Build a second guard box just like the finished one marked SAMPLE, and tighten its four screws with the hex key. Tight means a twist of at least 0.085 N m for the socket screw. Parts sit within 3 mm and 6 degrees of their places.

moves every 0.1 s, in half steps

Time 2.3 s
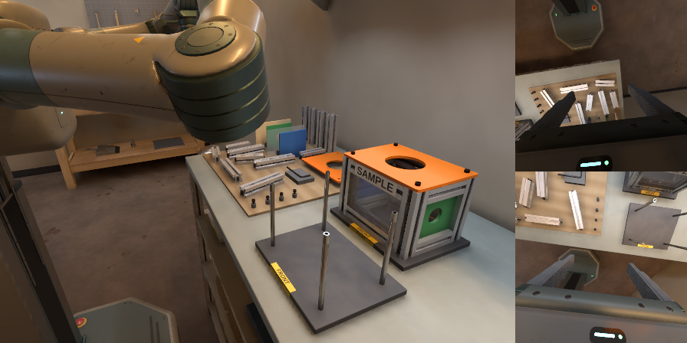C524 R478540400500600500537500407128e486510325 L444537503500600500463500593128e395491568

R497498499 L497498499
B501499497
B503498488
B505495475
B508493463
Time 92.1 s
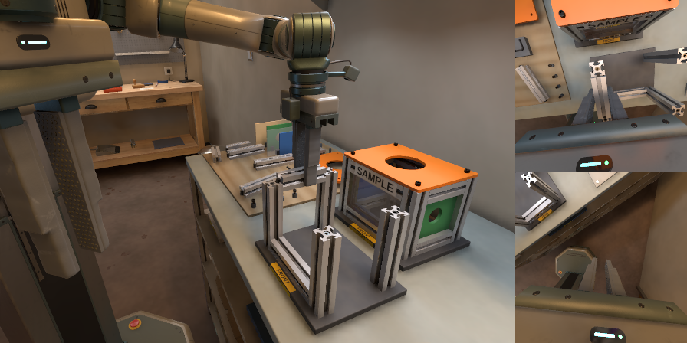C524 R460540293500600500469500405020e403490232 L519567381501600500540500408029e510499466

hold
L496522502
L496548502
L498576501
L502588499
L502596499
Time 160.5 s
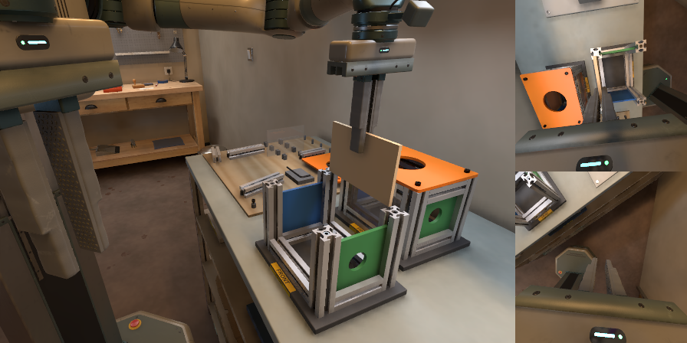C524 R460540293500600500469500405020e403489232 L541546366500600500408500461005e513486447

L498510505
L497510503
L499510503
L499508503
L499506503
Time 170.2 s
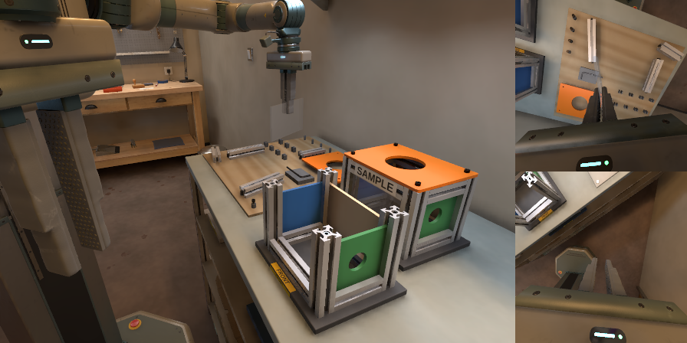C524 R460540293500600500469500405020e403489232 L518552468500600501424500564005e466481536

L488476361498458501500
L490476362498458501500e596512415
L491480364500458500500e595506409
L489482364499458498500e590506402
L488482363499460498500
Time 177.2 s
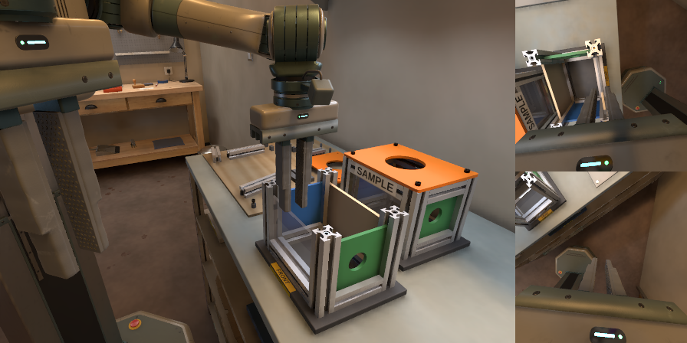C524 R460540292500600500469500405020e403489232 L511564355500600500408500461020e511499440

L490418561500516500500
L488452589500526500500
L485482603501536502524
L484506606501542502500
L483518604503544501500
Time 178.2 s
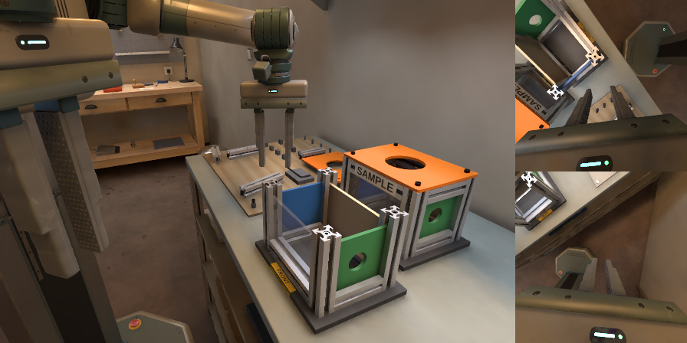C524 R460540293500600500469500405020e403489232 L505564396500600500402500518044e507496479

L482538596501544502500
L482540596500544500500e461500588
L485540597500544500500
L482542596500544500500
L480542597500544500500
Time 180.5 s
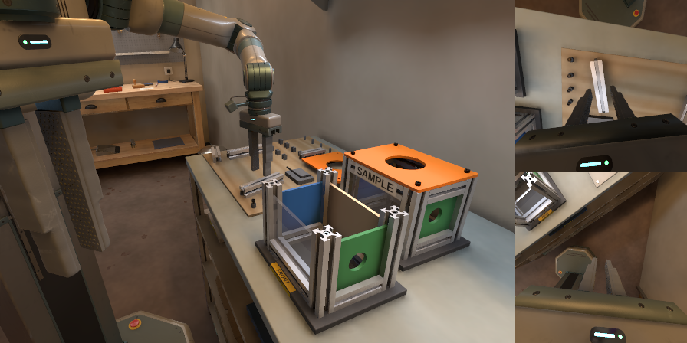C524 R460540293500600500469500405020e403489232 L497590443500600500437500578044e479497523

L501538497
L501552497e511520482
L501552497
L499542498
L496530500
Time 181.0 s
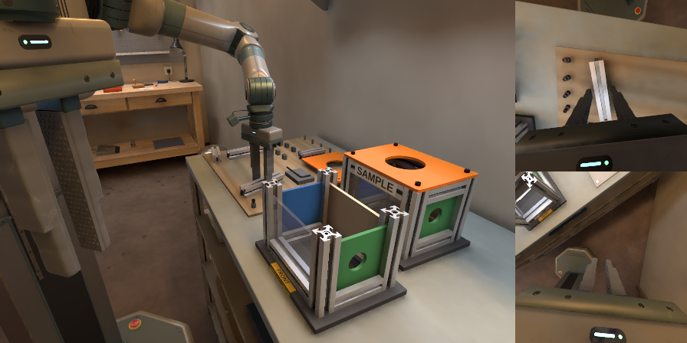C524 R460540293500600500469500405020e403489232 L498599442500600500438500578044e481501520

L496516500
hold
hold
L498498501500500500474
hold
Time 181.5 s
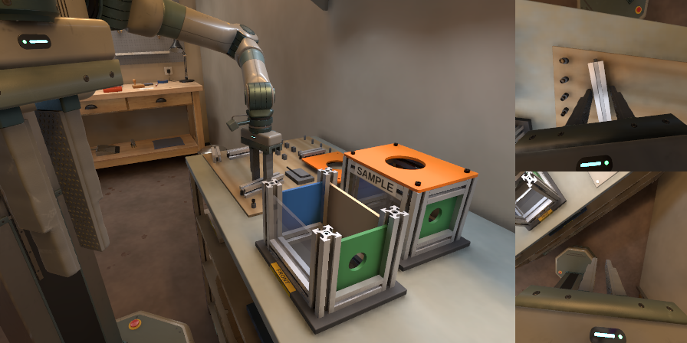C524 R460540293500600500469500405020e403489232 L497602442500600500438500578043e481502520

hold
hold
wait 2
L497474499
L498446496500498500500
L504414489500488500500
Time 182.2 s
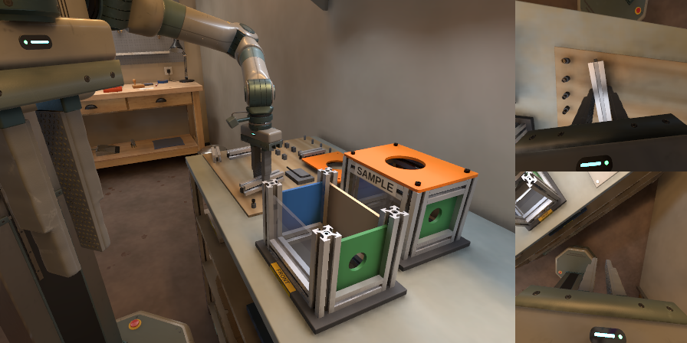C524 R460540293500600500469500405020e403489232 L497598442500600500437500578029e481500520

L509396481500478500500
L519390465500468500500
L525396454500462500500
L531406442502458499500e548476452
L536416433502458499500e556476440
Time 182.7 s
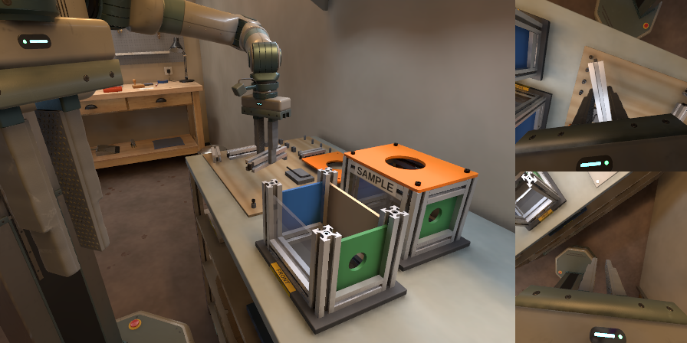C524 R460540293500600500469500405020e403489232 L502576435500600500421500561029e486494517

L541428425500458500500e558482430
L543438419500456500500e558488424
L545444414500456500500e557492417
L547450411500456500500e556490411
L553460408499458498500e552494406
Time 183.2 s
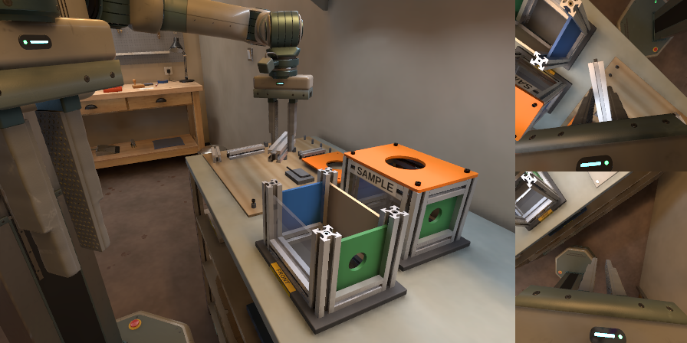C524 R460540293500600500469500405020e403489232 L512562417499600501405499531029e498490500

L555468407499458498500e548494406
L554474405499456498500e543498401
L554476405499456498500e539496401
L553480404499456498500e534496401
L553484404499458498500
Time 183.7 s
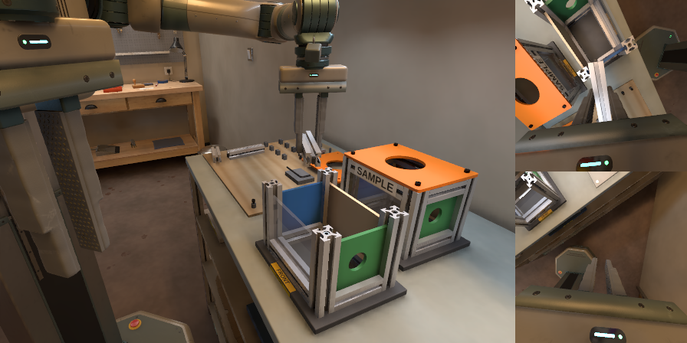C524 R460540293500600500469500405020e403489232 L525557395499600500400499498029e508489479

L554490401499458498500
L557496402499458498500
L555504403498458496500
L551510404498464496500
L541516420498474496500
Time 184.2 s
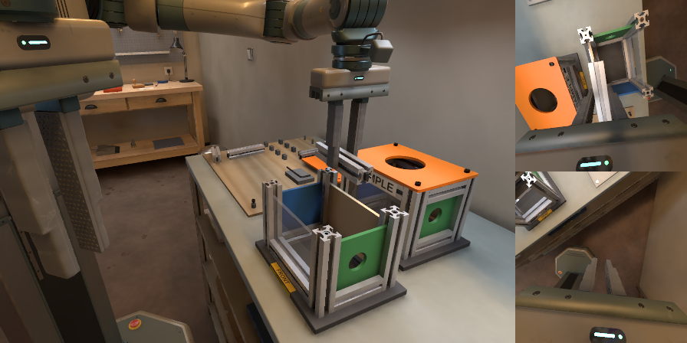C524 R460540293500600500469500405020e403489232 L536556375499600500405499469029e513490455

L531520442499486498500
L519516469
hold
L500500500499500498500
hold
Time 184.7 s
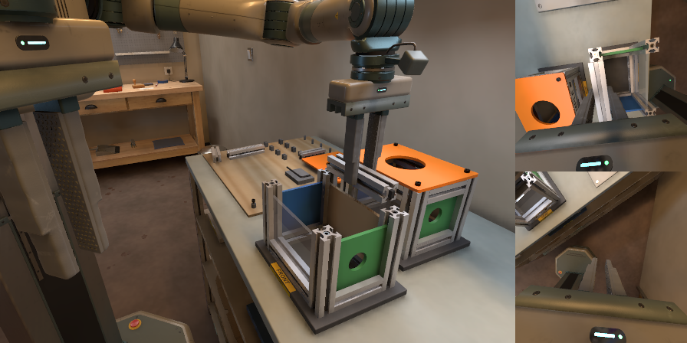C524 R460540292500600500469500405020e403489232 L542560365500600500408500460029e513491446

hold
L499498503
L501502502
L501508502
L499512503
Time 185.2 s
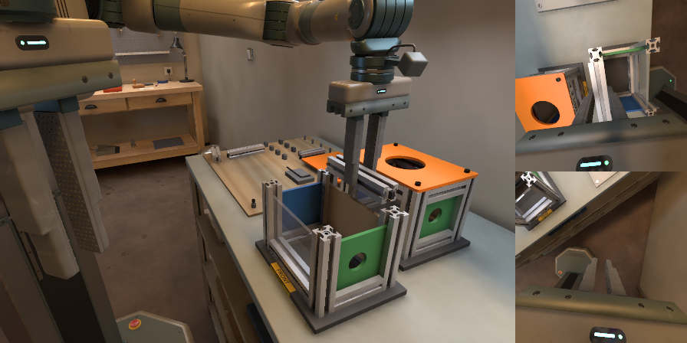C524 R460540292500600500469500405020e403489232 L542560365500600500408500460029e513491445

L499514503
L499512503
L499512503
L499512503
L497496503
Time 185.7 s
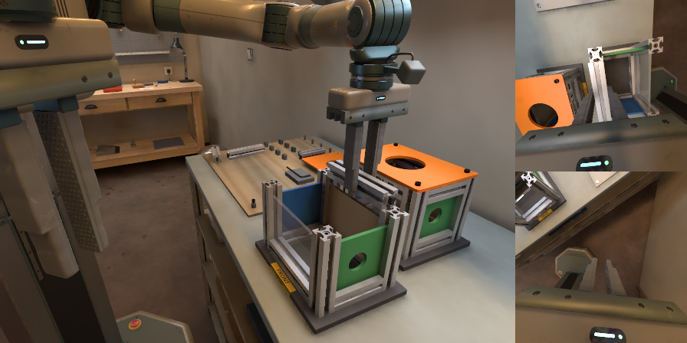C524 R460540293500600500469500405020e403489232 L542563365501600499408500460029e512493446

hold
hold
hold
hold
hold
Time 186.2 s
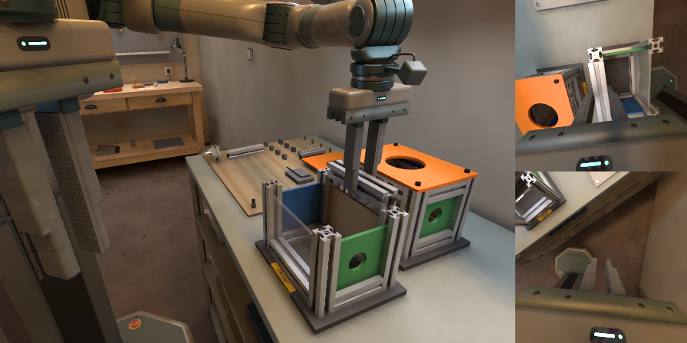C524 R460540292500600500469500405020e403489232 L542563365500600500408500460029e512493445

L497488503
L499482503
L499482503
hold
hold
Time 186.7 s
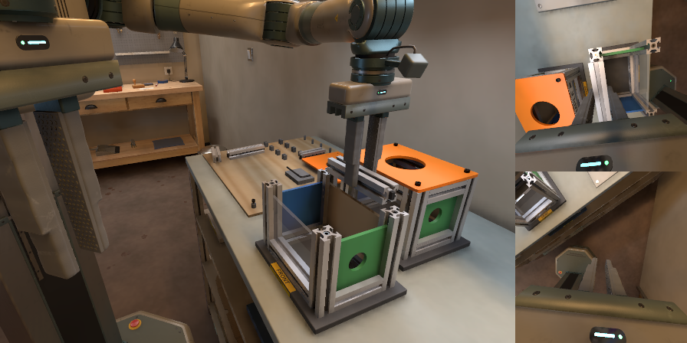C524 R460540292500600500469500405020e403489232 L542560365500600500408500460029e513491445

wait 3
L500498504
hold
L498498505
hold
hold
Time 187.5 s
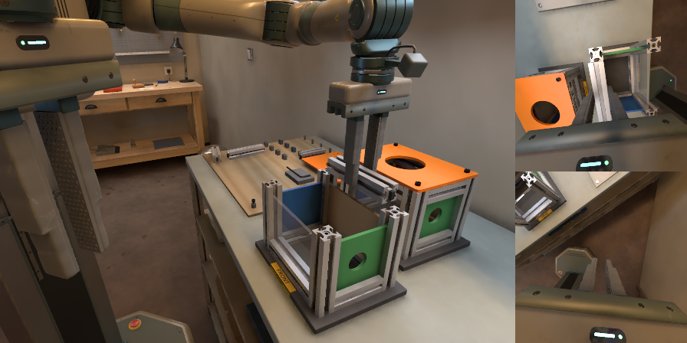C524 R460540292500600500469500405020e403489232 L542560365500600500408500460029e513491446

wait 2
L499502503
L497506503
L496510502
L496510502
L499510503
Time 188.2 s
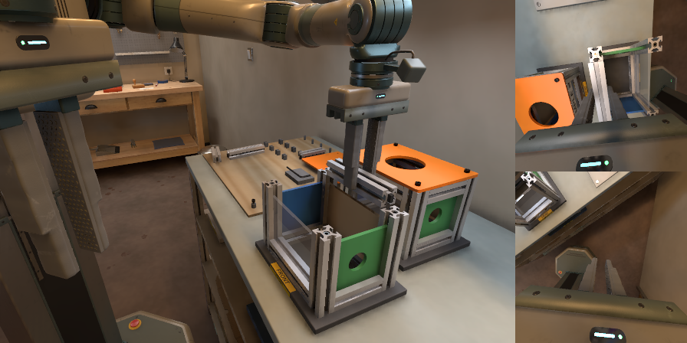C524 R460540292500600500469500405020e403489232 L542562365500600500408500460029e512492446

L499510503
L499510503
L496510502
L496510502
L496510502
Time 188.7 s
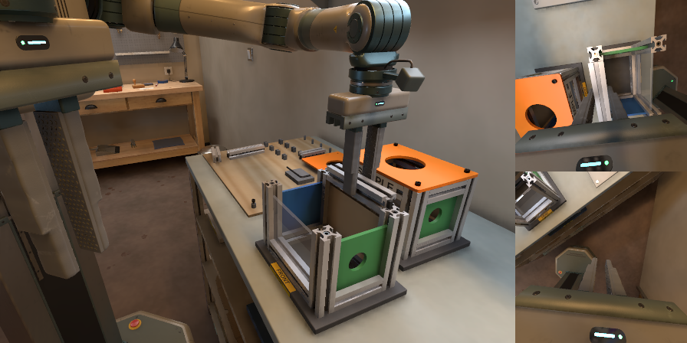C524 R460540292500600500469500405020e403489232 L542565365500600500408500460029e512494445

L496510502
L499510503
L499510503
L499510503
L499510503
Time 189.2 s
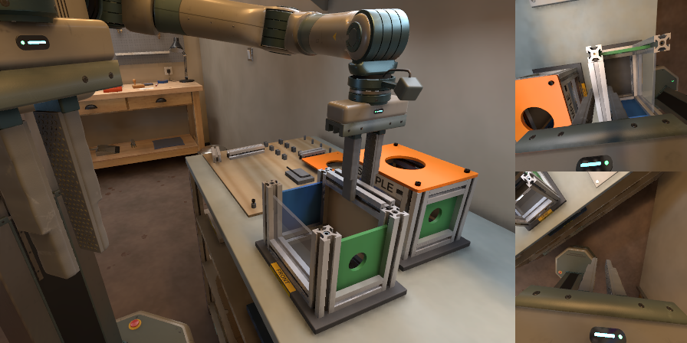C524 R460540292500600500469500405020e403489232 L542568365500600500408500460029e512495445

L499510503
L499510503
L497510503
hold
L499498503
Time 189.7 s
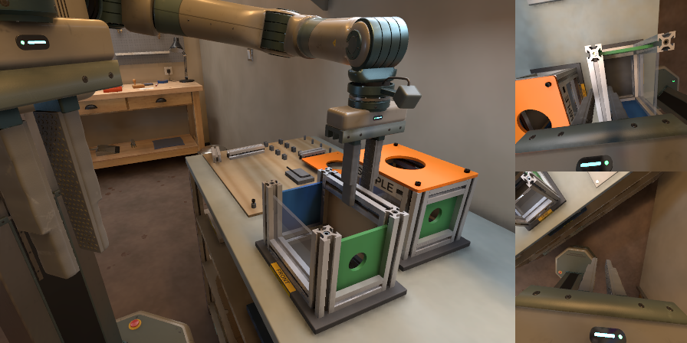C524 R460540292500600500469500405020e403489232 L542570365500600501408500460029e512497445

hold
L499496503
hold
hold
hold
L498498501500500500515
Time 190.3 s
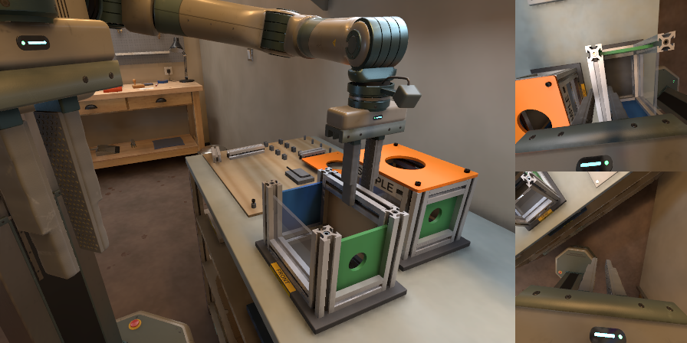C524 R460540292500600500469500405020e403489232 L542570365500600500408500460029e512497445

hold
L499492503
L499470503
L497442503
L495410509
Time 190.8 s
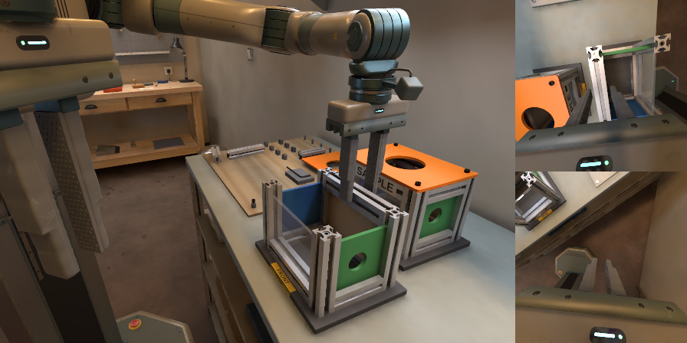C524 R460540292500600500469500405020e403489232 L542566365500600500408500460044e512494445

L489394520
L477414556
L463446593500502500500
L456480621
L450498632499504503500
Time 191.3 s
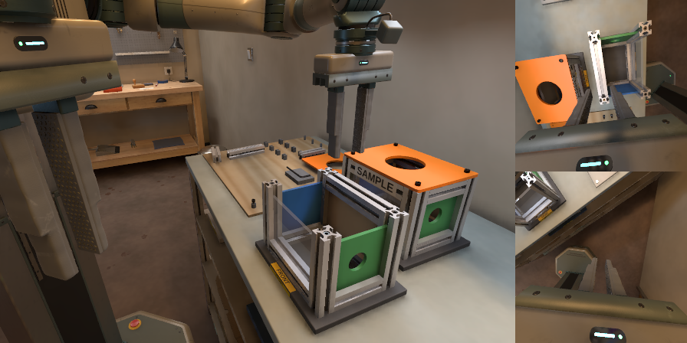C524 R460540292500600500469500405020e403489232 L538551375501600500408501461044e512487460

L448512633
L445518630501506502500
L442522625501506502500
L439522622501506502500
L436524621
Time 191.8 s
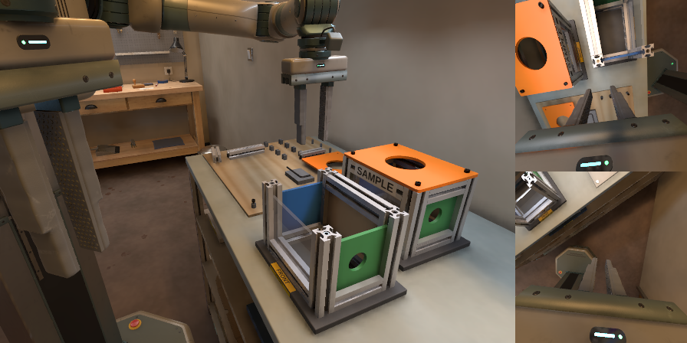C524 R460540293500600500469500405020e403489232 L525554406501600499406501465044e504489489

L434524622501504502500
L434528622501506502500
L435528619501506502500
L434528616
L433528614501504502500e417486599
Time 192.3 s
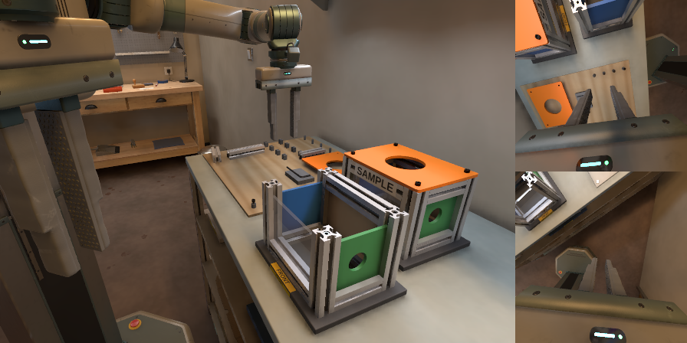C524 R460540293500600500469500405020e403489232 L511560433501600499405501468044e488490515

L433530614501506502500
L431532615
L428532614501504502500
L426532613501504502500
L422532610501506502500
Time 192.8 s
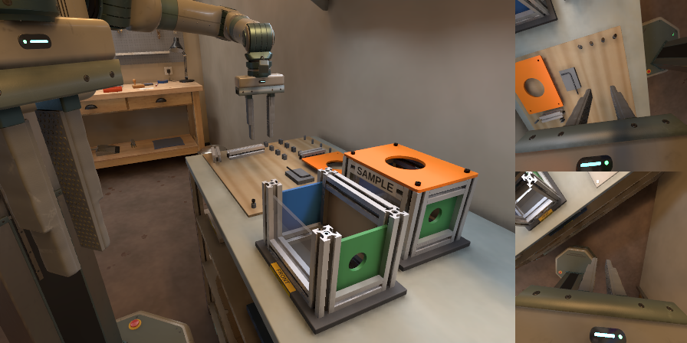C524 R460540293500600500469500405020e403489232 L496567458500600500404500472044e465485536

L421530608
L420532604500504500500
L419534602500504500500
L417538599500506500500
L418538596502506499500
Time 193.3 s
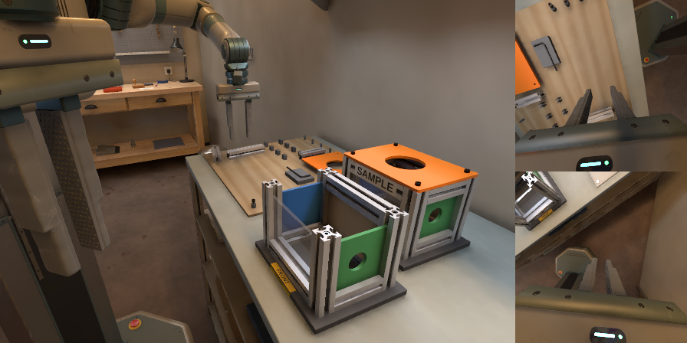C524 R460540293500600500469500405020e403489232 L479575481500600499403500475044e439475549

L418540596
L416542597500504500500e410450514
L416544595500504500500e412450514
L418544590500504500500e426458507
L429540576
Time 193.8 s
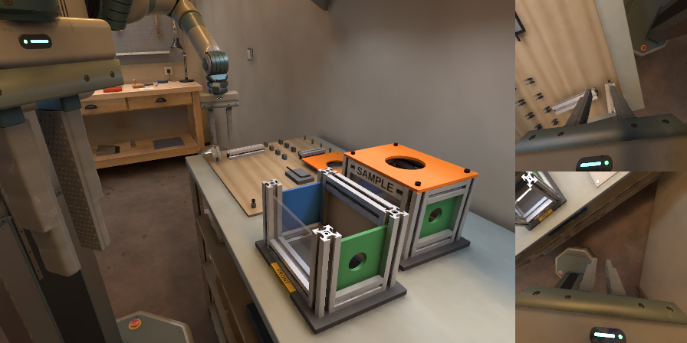C524 R460540293500600500469500405020e403489232 L461585502500600500402500479044e419464553

L447532557
L469520534
hold
hold
hold
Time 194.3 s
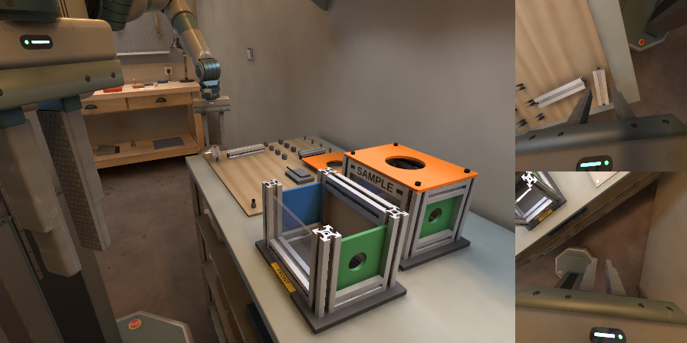C524 R460540293500600500469500405020e403489232 L454590510500600500402500479044e414461553

hold
L497498499
hold
L498498496
hold
L498498496
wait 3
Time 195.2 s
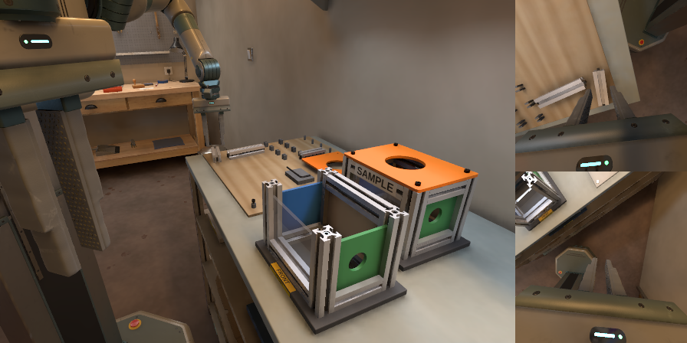C524 R460540293500600500469500405020e403489232 L454590510500600500402500479044e415461553

L499518498
L499538498
L499552498
L497552499
L496542500
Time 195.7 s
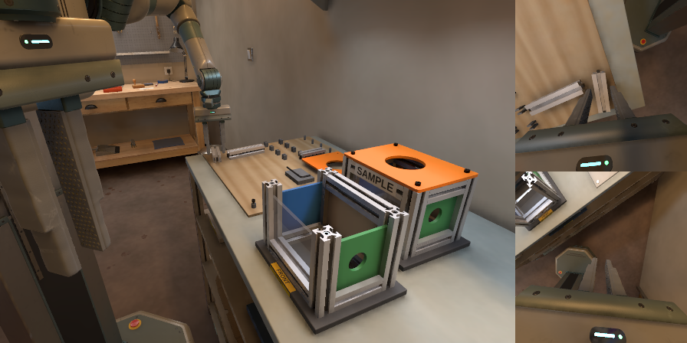C524 R460540293500600500469500405020e403489232 L454599509500600500402500479044e421465553

L497528497
L495514498
L497504499
hold
L497498499500500500474
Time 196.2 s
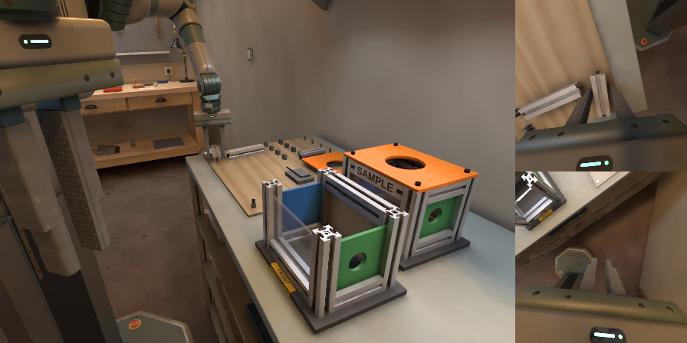C524 R460540293500600500469500405020e403489232 L454602509500600500402500479044e424468553

hold
hold
hold
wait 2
L503474497
L510448489
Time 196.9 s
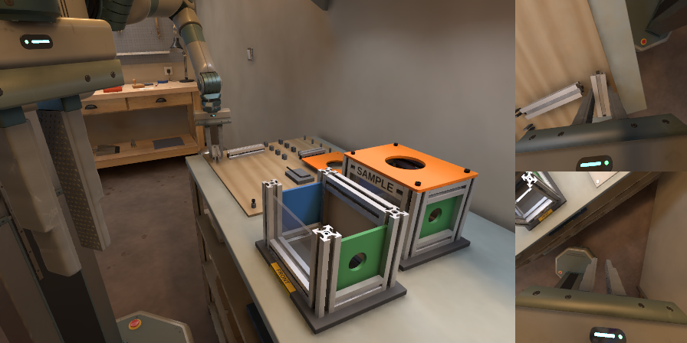C524 R460540293500600500469500405020e403489232 L454600509500600500402500479029e423467553

L530426464500506500500
L549422438500514500500e504502500
L566428418500526500500e535528495
L573440408500534500500
L576448402500538500500
